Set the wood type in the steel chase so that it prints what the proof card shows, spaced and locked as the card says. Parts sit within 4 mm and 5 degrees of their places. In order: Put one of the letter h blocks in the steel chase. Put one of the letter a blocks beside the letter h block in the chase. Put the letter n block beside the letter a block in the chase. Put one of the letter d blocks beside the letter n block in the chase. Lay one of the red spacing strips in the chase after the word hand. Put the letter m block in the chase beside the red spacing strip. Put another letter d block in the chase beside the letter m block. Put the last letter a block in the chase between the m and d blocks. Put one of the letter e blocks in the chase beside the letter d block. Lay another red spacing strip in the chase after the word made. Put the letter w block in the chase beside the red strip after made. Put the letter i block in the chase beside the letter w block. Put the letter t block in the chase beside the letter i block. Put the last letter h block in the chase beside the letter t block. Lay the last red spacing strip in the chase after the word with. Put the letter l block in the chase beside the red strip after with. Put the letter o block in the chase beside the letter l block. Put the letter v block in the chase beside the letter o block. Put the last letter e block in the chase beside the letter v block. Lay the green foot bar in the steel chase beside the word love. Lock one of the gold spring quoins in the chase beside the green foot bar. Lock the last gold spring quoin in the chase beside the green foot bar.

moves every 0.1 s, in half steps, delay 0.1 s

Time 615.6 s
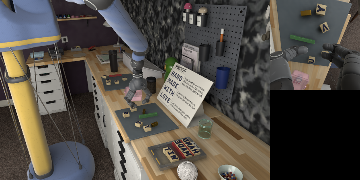C524 R498651539501600500410501456040t500468659i515531660m485530660e466494462

R449488618500494500500e555522566
R447486618500494502500e556526576
R445490621500492502500e559528588
R445496623500492500500e560532600
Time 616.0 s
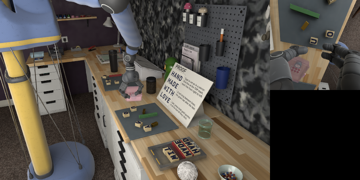C524 R487649565500600500412500452040t500468659i515531660m485530660e479499478

R449500624500494500500e558532606
R451502622500494500500e555530610
R451502620500494500500
R447502620500494500500
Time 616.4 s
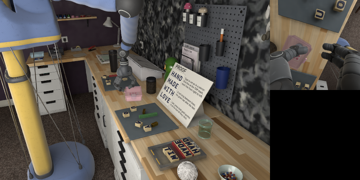C524 R476649593501600500415500447040t500468659i515531660m485530660e493506502

R443504617500494500500e535534618
R443506613500492502500e527532620
R445508617500492500500e520536627
R443510619500494500500e512538629
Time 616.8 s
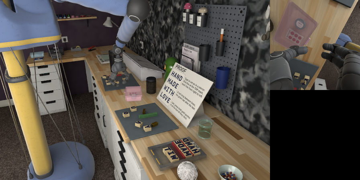C524 R464651622500600500418500442040t500468659i515531660m485530660e502516538

R443508621500494500500e506532630
R445504623500494500500e498530633
R447504620502494500500e490526631
R447506618502492500500
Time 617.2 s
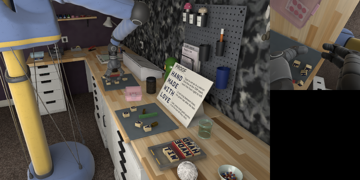C524 R452653649500600499421499439040t500468659i515531660m485530660e502523569

R449506618502494500500
R451508618500494498500
R451510618500494498500
R447512616502494500500e461520613
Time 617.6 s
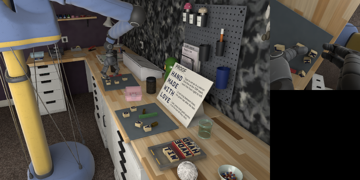C524 R443655672500600499424500435040t500468659i515531660m485530660e498527590

R455522596502494500500
R467532571502494500500
R481534540
R491528515502498498500
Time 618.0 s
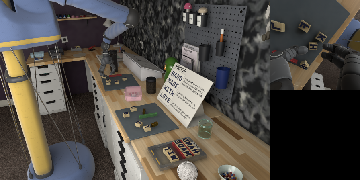C524 R433661694499600499427499431040t500468659i515531660m485530660e488534612

R498516502
R498506500
hold
hold
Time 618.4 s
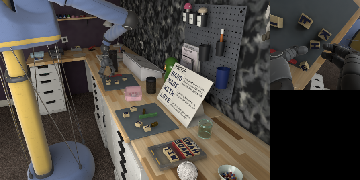C524 R432665695500600500428500431040t500468659i515531660m485530660e487535613

hold
hold
hold
R498500498
hold
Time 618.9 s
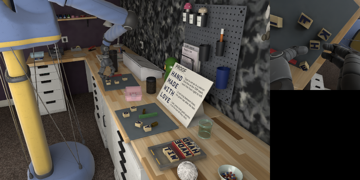C524 R432665695500600500428500431040t500468659i515531660m485530660e487535613

hold
hold
R500512502
R500526502500502500500
R498526502
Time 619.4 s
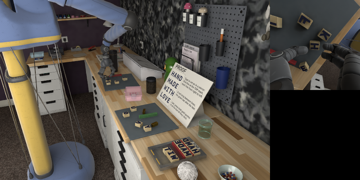C524 R433667695500600500427500431040t500468659i515531660m485531660e486537613

R496520502
R496512500
R498506500
hold
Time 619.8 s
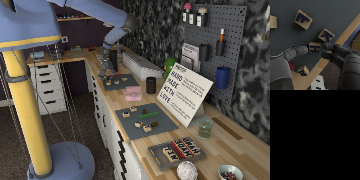C524 R433672695500600500427500432040t500468659i515531660m485531660e485539613

hold
Rt500506500i500496500m500495500
Rt500512500i500488500m500488500
Rt500503499i500498499m500498499
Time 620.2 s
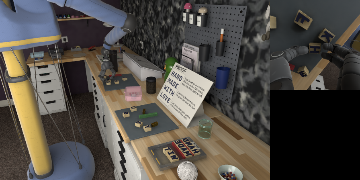C524 R433672695500600500427500432035t500470659i515529660m485528660e485539613

Rt500501500i500498500m500498500
Rt500500498i500499499m500497498
Rt500503498i500495498m500494498
Rt500506496i500493497m500492497
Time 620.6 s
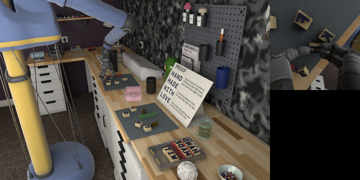C524 R433672695500600500427500432029t500473658i515525660m485524660e485539612

Rt500507497i500494498
Rt500508497i500493498m500493498
hold
Rt500509496m500492498
hold
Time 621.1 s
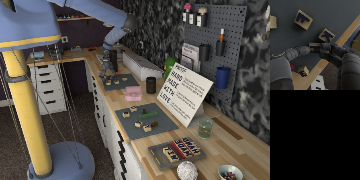C524 R433672695500600500427500432028t500473659i515523660m485523660e485539613

hold
R498482500
R498462496
R506448477
R518446450
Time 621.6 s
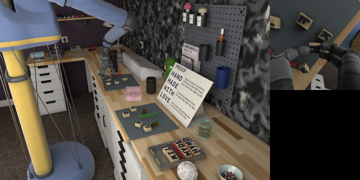C524 R433665693500600500427500432028t500473659i515523660m485523661e488535610

R534456419e544462424
R544468396498502500500e546464400
R549478388498504502500e541470386
R547482388498506502500
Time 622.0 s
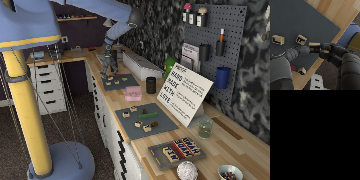C524 R443657672500600501426501433028t500473659i515523660m485523661e498527589

R543486386498506500500
R541488388498506500500
R545488388498506500500e516472372
R547486388500506500500e510466371
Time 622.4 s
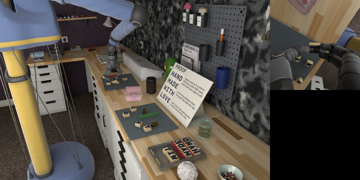C524 R452655650500600500423500436027t500473659i515523660m485523661e501524569

R547486386500506500500e502468367
R547488384498508500500e493472364
R547486386498508500500e488466367
R545486386500506500500e480462367
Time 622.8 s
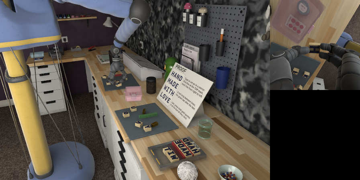C524 R463652624500600500420500440027t500473659i515523660m485523661e502517540

R545488386500506500500e472464368
R545490384498506500500e466464370
R543490384498506500500e458466375
R543492386500506500500e451470381
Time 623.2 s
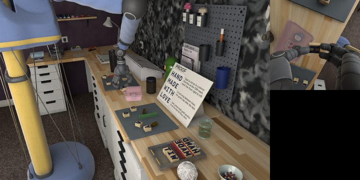C524 R473650598500600500417500444027t500473659i515523660m485523661e496509511

R543494388500506500500e447470386
R543494388500506500500e446466396
R545496386500508498500
R547498382500508498500
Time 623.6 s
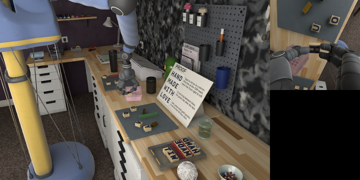C524 R484650573500600500415500448027t500473659i515523660m485523661e485501487

R547500380498506500500
R545502380498506500500
R545504384500506498500e445476436
R545504386500506498500
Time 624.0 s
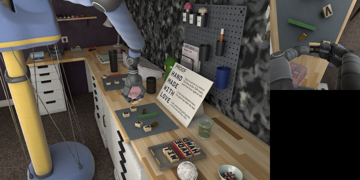C524 R494651546500600500412499452027t500473659i515523660m485523661e471496467

R547502386500506498500
R545504384500506500500
R547504384500506500500
R547506386498506498500
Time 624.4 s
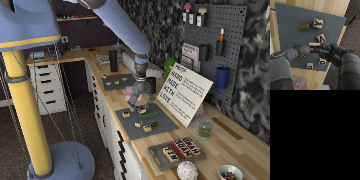C524 R505652520499600500410500456027t500473659i515523660m485523661e460492456

R549508386498508498500
R549508388500508498500e487496489
R549506386500506498500e491494493
R547506384498506498500
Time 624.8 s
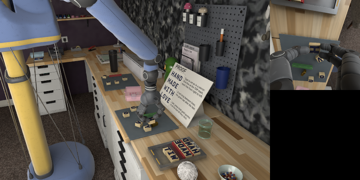C524 R518655491500600500408500462027t500473659i515523660m485523661e453490450

R543508388498506498500
R540512397500506498500
R532526417500506498500
R521540440498506498500
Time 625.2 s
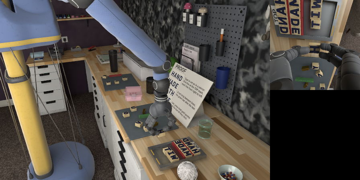C524 R526658470500600501406500465027t500473659i515523660m485523661e453491450

R510538469
R501528492
R498514502
R496502502
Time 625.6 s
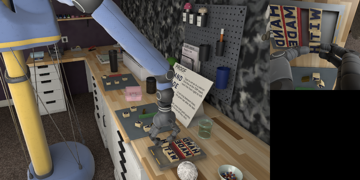C524 R529667464500600500406500467027t500473659i515523660m485523661e457495454

hold
hold
hold
hold
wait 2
